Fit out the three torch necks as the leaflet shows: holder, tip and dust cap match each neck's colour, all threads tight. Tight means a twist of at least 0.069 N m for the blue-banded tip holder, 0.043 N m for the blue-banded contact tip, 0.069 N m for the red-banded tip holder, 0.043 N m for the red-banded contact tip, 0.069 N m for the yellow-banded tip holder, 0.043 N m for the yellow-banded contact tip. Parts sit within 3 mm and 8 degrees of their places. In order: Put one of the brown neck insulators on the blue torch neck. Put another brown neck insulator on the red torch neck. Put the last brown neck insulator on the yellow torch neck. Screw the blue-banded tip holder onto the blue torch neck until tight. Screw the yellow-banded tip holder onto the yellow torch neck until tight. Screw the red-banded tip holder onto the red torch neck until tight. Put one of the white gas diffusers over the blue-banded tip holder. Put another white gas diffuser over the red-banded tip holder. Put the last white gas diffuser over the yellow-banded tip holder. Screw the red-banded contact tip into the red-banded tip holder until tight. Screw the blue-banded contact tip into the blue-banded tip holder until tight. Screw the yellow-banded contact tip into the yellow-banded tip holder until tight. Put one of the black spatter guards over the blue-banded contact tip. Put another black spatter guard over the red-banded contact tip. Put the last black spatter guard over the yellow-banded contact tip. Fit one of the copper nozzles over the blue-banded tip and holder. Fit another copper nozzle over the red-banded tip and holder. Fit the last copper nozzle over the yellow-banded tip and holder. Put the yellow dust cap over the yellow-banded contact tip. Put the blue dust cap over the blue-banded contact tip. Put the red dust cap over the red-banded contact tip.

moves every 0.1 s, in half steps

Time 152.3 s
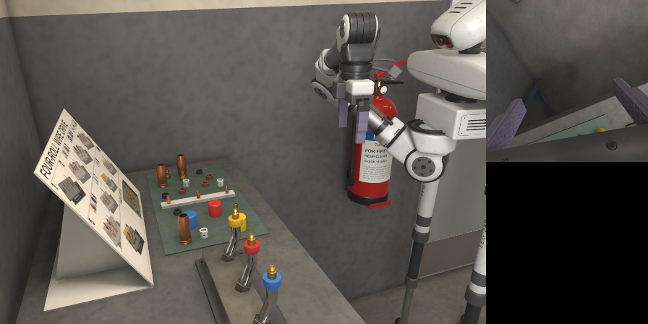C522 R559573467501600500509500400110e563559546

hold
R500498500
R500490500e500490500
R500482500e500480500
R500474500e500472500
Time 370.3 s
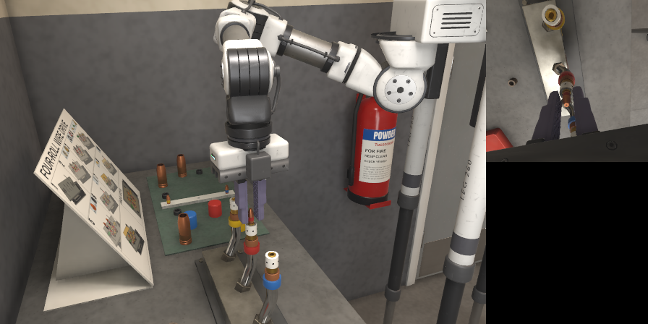C522 R499581387500600501593499536016e498512477

hold
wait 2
R500500500500454500500
R500500500500408500500
R500500500500390500500
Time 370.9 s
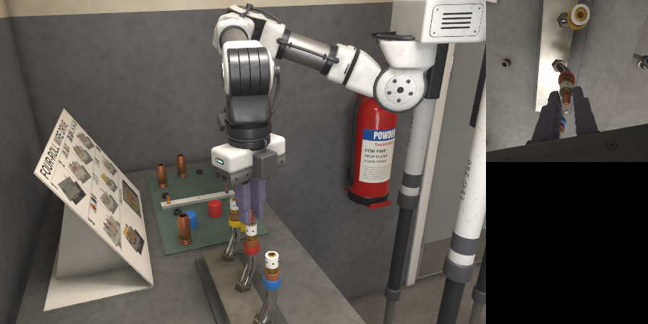C522 R499581387500600501569499572016e497514477

R500500500500390500500
R500500500500390500500e489536501
R500500500500390500500
R500500500499390498500
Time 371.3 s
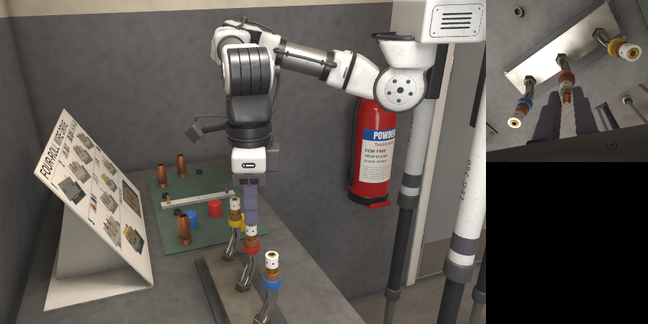C522 R499581387500600501494499600016e495521478

R500500500500390500500
R499500498500388500500
R500502500500388500500
R500502500500390500500e494530501
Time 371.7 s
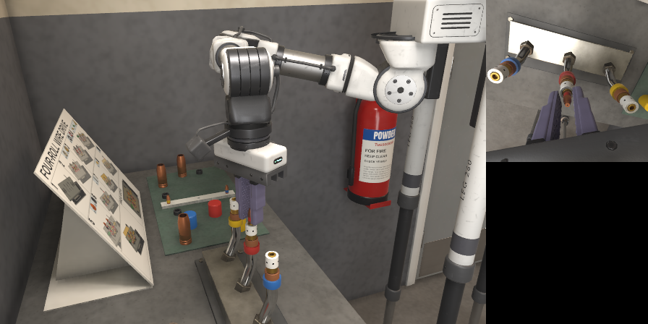C522 R499581387500600501429500570016e494526478

R500500500500390500500
R500500500500390500500
R500500500500390500500
R500500500500390500500
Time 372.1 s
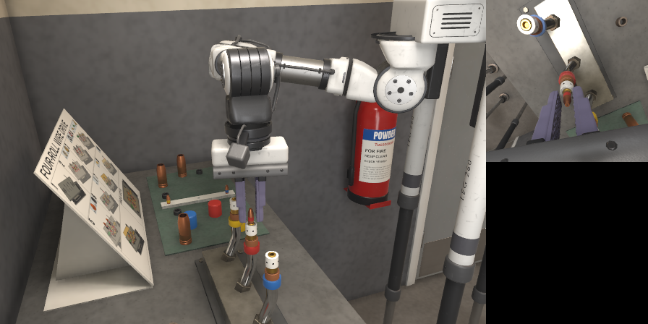C522 R499581387500600501401500485016e493532477

R500500500500390500500e496524497
R500500500500388500500
R499500498500388500500
R500500500500390500500
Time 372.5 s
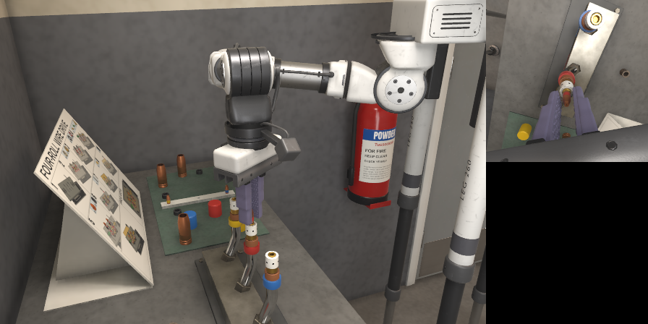C522 R499581387500600501445501416016e493536477

R500500500500390500500e500500500
R500502500502390499500e501488502
R500500500502390499500
R500500500500390500500
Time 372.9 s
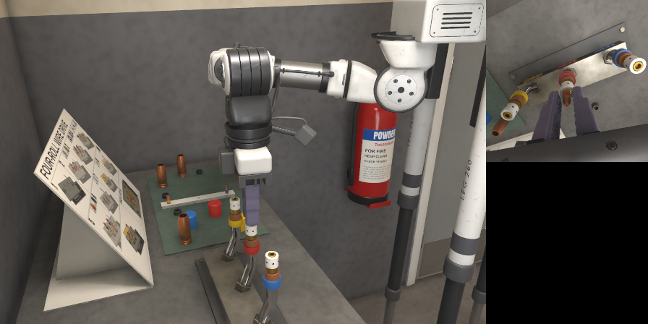C522 R499581387500600501514501401016e493535476

R500500500500390500500
R500500500500388500500
R500500500500388500500e502486504
R500502500500390500500
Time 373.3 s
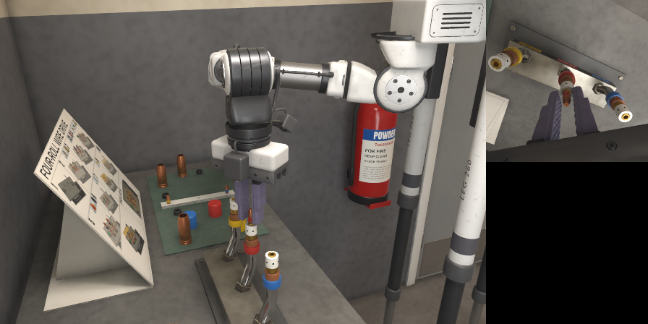C522 R499581387500600501588500453016e492536477

R500500500500398500500
R500500500500436500500
R500500500500476500500
R500500500
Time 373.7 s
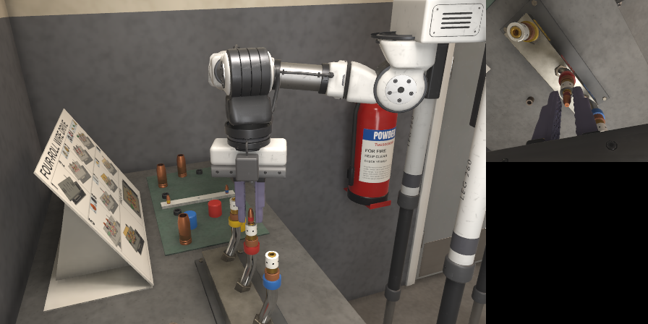C522 R499581387500600501600500490016e492537477

R500500500500500500493
hold
hold
hold
R500500500502500499497
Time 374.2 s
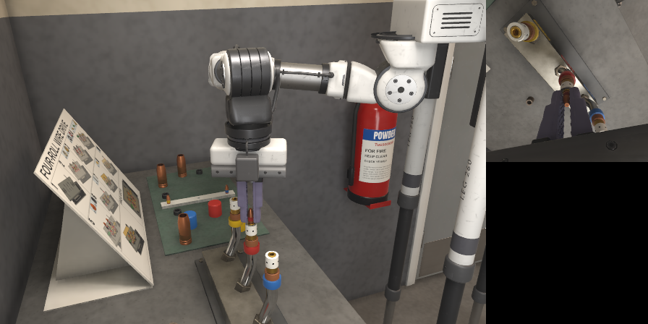C522 R499581387500600501600500490009e492537477

hold
R500500500500500500497
R500500500500500500497
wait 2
R500500500500546500500
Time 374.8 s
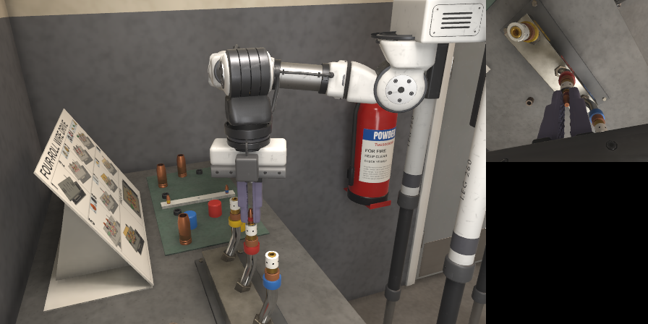C522 R499581387500600501600500490008e492537476

R500500500500594500500
R500500500500610500500
R500500500500610500500
R500500500500610500500
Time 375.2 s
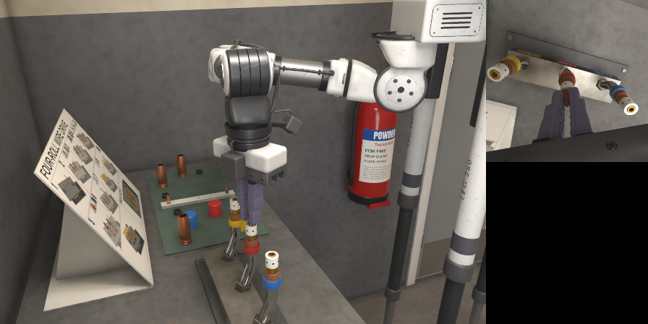C522 R499581387501600501566500425008e493533477

R500500500500610500500
R500500500500610500500
R500500500500612500500
R500500500501612502500
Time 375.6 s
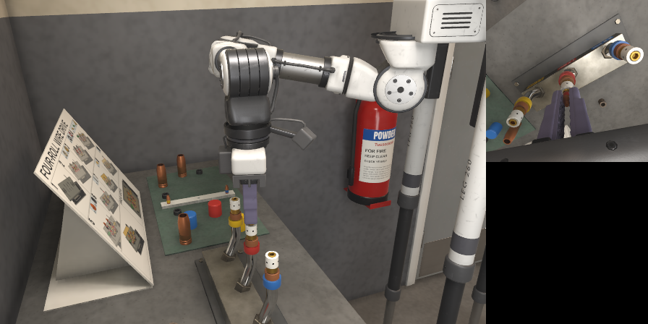C522 R499581387501600501489501401008e494529478

R500500500501610502500
R500500500500610500500
R500500500500612500500
R500500500500612500500
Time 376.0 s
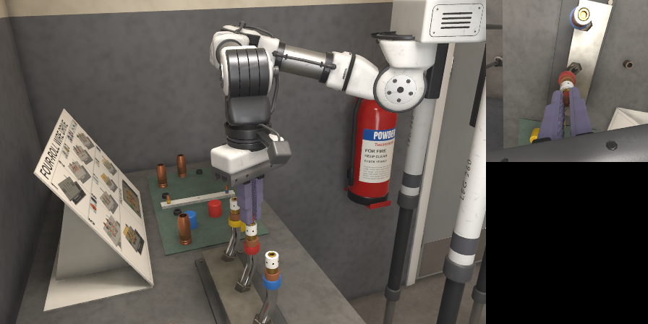C522 R499581387501600501425501433008e495523478

R500500500500610500500e511464499
R500500500501610502500
R500500500501610502500
R500500500500610500500e503490496
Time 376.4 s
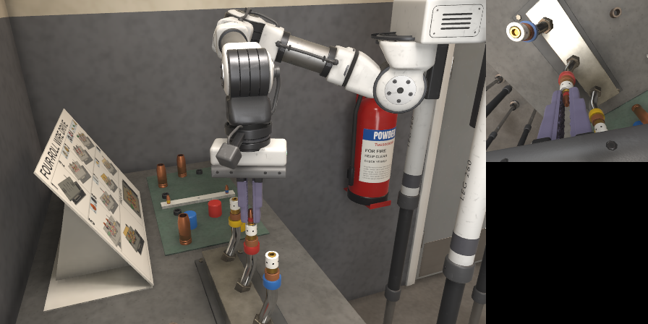C522 R499581387500600501402500520008e497516478

R500500500500612500500e498504501
R500500500500612500500
R500500500500610500500e499504498
R500500500500610500500e497508499
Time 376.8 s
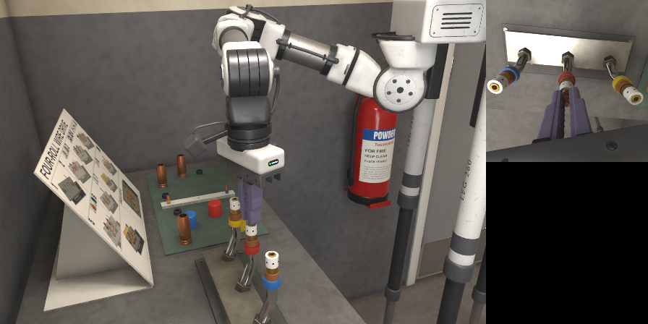C522 R499581387500600501449500586008e497516478

R500500500500610500500e501496497
R500500500500612500500e499502498
R500500500502612499500
R500500500502610499500e499500498
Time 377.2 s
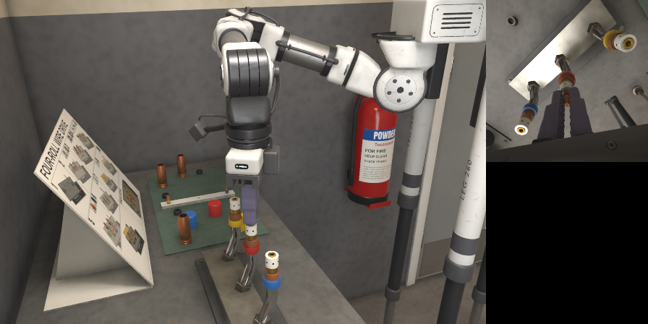C522 R499581387501600501530499595008e497515478

R500500500501610502500e497506499
R500500500501610502500
R500500500500604500510
R500500500500566500508
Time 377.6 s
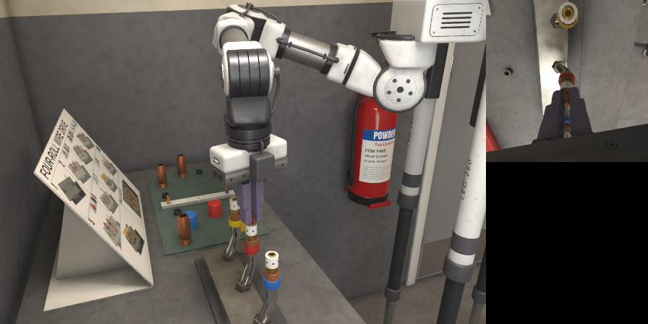C522 R499581387500600501590499545008e498513477

hold
hold
hold
hold
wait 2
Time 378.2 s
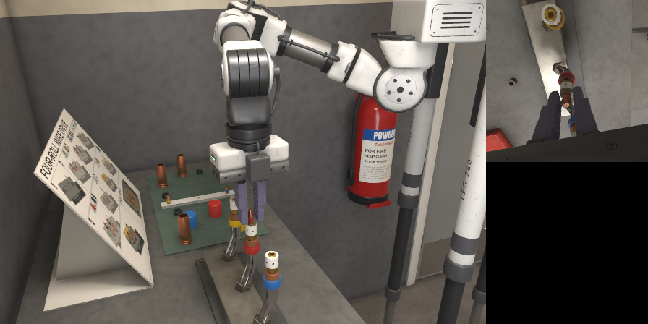C522 R499581387500600501594500535016e498512477

R500500500500454500500
R500500500500408500500e490530502
R500500500500392500500
R500500500500390500500
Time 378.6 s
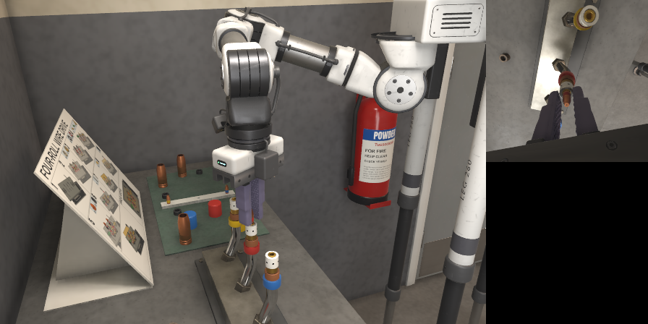C522 R499581387500600501562499578016e497517478

R500500500500390500500e489536501
R500500500500390500500
R498500501500390500500
R500500500500388500500
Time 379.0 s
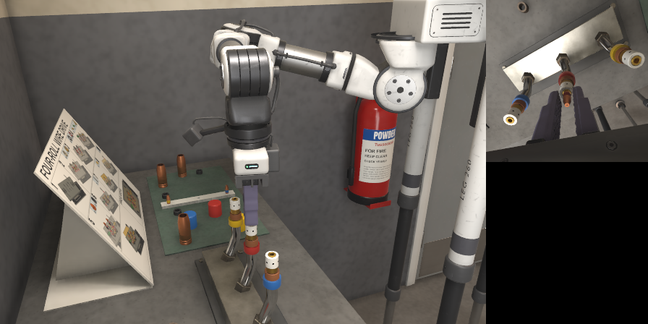C522 R499581387500600501484499599016e495524478

R500500500500388500500
R500500500500390500500
R500500500500390500500e495528498
R500500500500390500500
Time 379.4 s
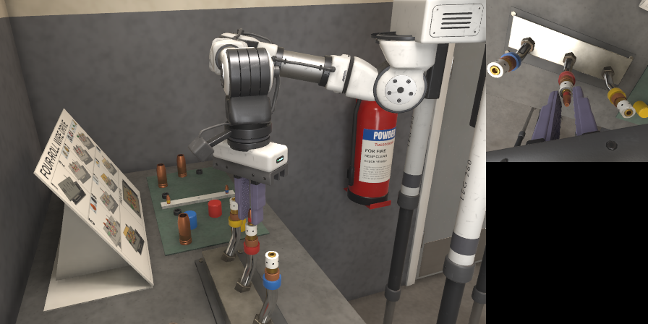C522 R499581387500600501416500555016e494529478

R500500500500390500500
R500500500500388500500
R500500500500388500500
R500500500500390500500
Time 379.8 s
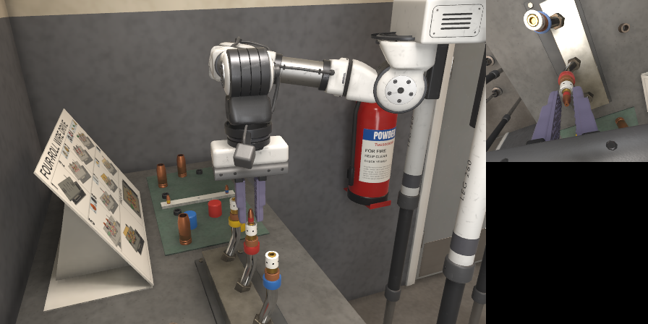C522 R499581387500600501403500475016e493533477

R500500500500390500500e496524497
R502500499500390500500
R500500500500390500500
R499500498502388499500e500494500
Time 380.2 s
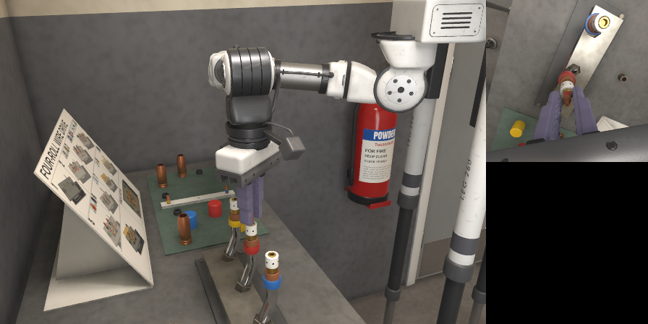C522 R499581387500600501453501412016e492537477

R500500500502388499500e502482499
R500500500500390500500
R500500500500390500500
R500500500500390500500
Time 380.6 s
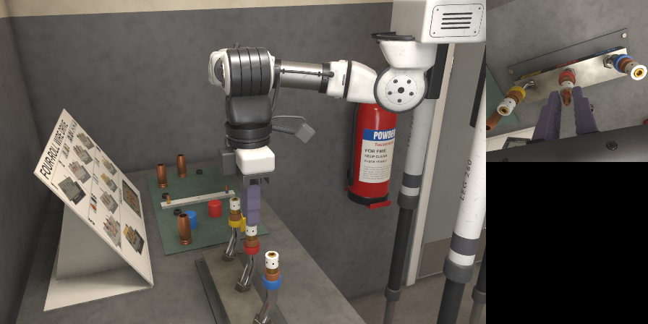C522 R499581387500600501534501406016e492536477

R500500500500390500500
R500500500500388500500e502486504
R500500500500388500500
R500500500500398500500
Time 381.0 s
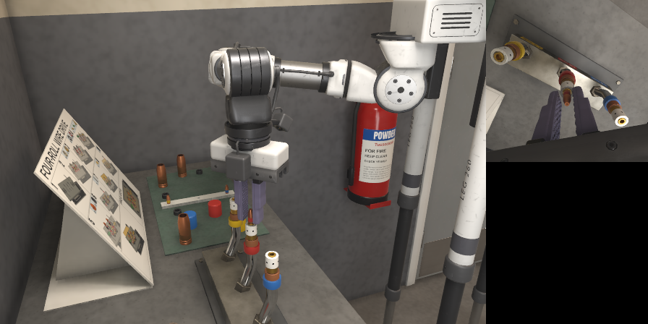C522 R499581387500600501588500452016e493535477

R500502500502436499500
R500500500500476500500
R500500500500496500500
R500500500500500500493
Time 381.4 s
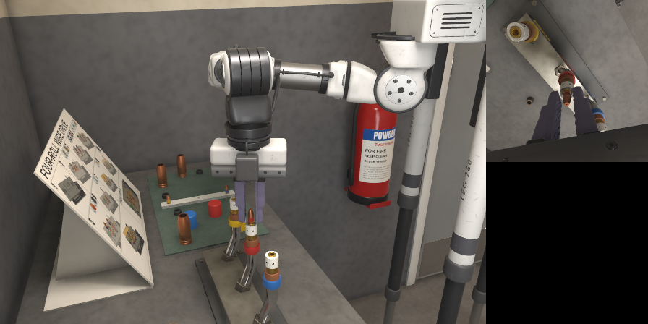C522 R499581387500600501600500490016e492537477

hold
hold
hold
hold
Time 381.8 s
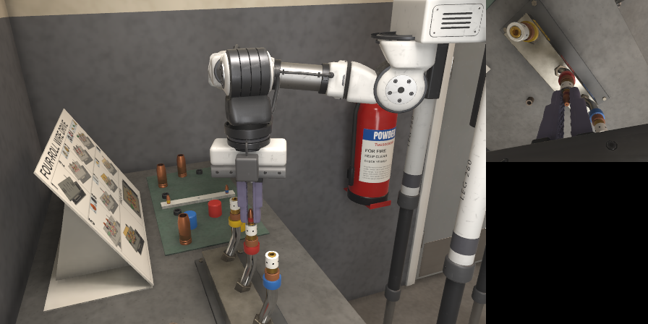C522 R499581387500600501599500490009e492537477

R500500500500500500497
hold
R500500500500500500497
R500500500500502500497
hold
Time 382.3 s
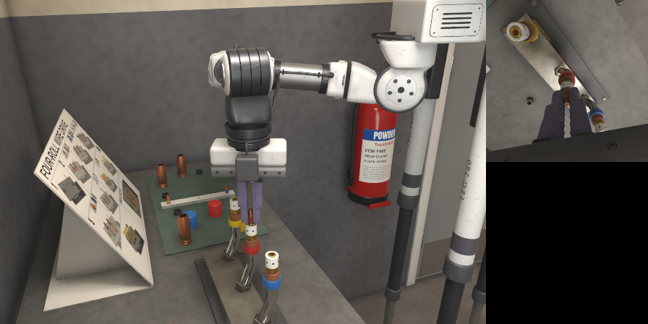C522 R499581387500600501599500490008e492537477

R500500500500500500497
hold
hold
R500500500500546500500
R500500500500592500500
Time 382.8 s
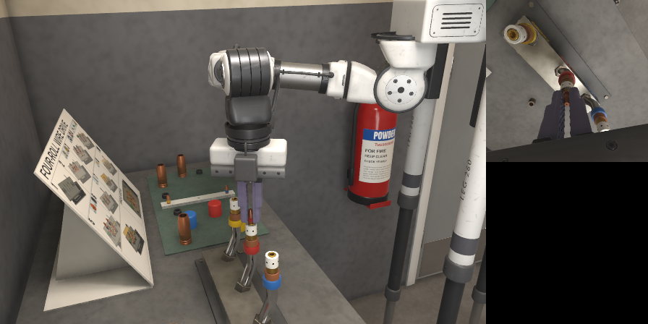C522 R499581387500600501599500485008e492536477

R500500500500608500500
R500500500500610500500
R500500500500612500500
R500500500500612500500
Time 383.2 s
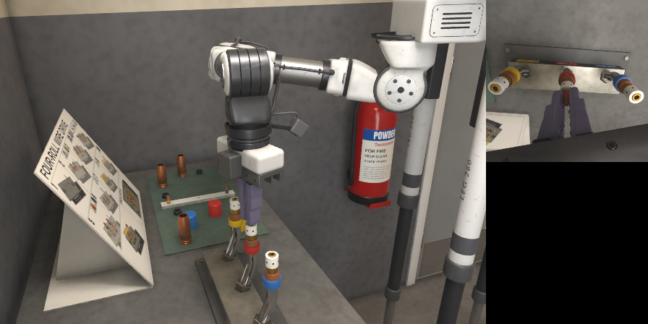C522 R499581387500600501549501413008e493532477

R500500500500610500500
R500500500500610500500
R500500500500610500500
R500500500500610500500
